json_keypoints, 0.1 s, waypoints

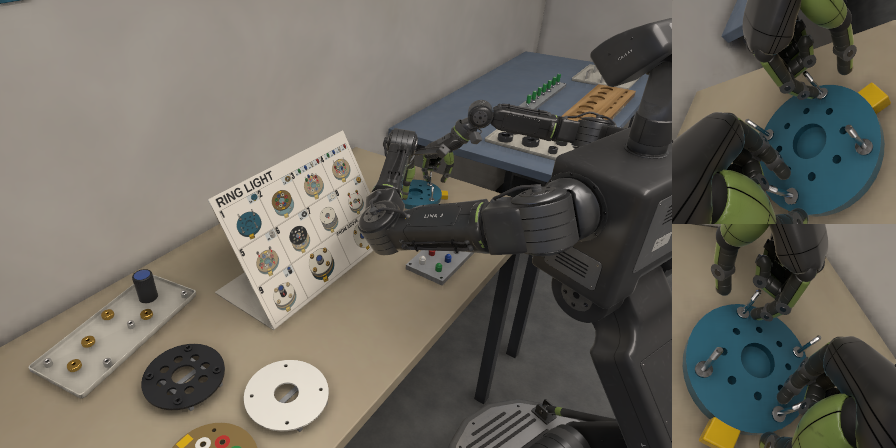R 599 -73 887, 0 0 -100, 64 77 0, 16, tips 15 25 125, 15 68 126, 6 44 74, -10 40 66, -22 39 59. L 588 50 889, 0 -1 -100, -76 65 -1, 16, tips 15 -25 124, 15 -69 125, 6 -44 74, -10 -41 66, -22 -39 59. Base. Camera -374 876 1614, 71 -44 -55, -54 -84 -2
{"right": {"points": [599.4, -72.5, 1006.5, 588.0, -86.2, 886.5, 610.7, -58.9, 886.5], "thumb": [15.0, 25.2, 124.6], "index": [15.1, 68.0, 125.5], "middle": [6.1, 43.6, 74.3], "ring": [-10.0, 40.0, 65.7], "little": [-21.5, 39.4, 59.3]}, "left": {"points": [587.3, 50.8, 1008.7, 574.0, 61.7, 888.6, 601.7, 38.3, 888.9], "thumb": [14.6, -25.0, 124.3], "index": [14.9, -68.6, 125.2], "middle": [6.4, -43.8, 74.0], "ring": [-10.0, -40.6, 65.8], "little": [-21.6, -39.1, 59.3]}, "base": [0.0, 0.0, 0.000]}

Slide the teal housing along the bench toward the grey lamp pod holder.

{"right": {"points": [609.9, -70.0, 1006.5, 599.1, -83.3, 886.5, 621.6, -56.8, 886.6], "thumb": [14.9, 25.1, 124.5], "index": [14.8, 68.2, 125.6], "middle": [6.0, 43.5, 74.3], "ring": [-10.0, 40.0, 65.8], "little": [-21.4, 39.7, 58.0]}, "left": {"points": [599.3, 52.2, 1008.7, 585.2, 64.0, 888.8, 612.5, 40.9, 888.7], "thumb": [13.5, -25.9, 124.3], "index": [14.5, -68.0, 125.4], "middle": [6.2, -43.8, 74.6], "ring": [-10.1, -40.6, 65.8], "little": [-21.4, -39.3, 59.3]}, "base": [-0.1, -0.1, 0.000]}
